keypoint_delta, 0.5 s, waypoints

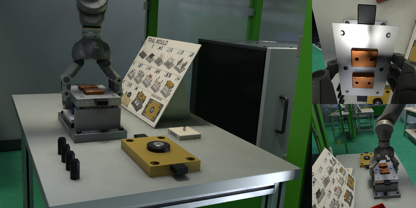R -184 241 1114, 0 100 0, 92 0 40, 118, tips 0 -73 176, 30 68 178, 0 68 178, -30 68 178. Camera 340, 1 22 98, 100 -5 0

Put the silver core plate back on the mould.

R499504500514500505487499493t500535500i500477500m500478500r500478500
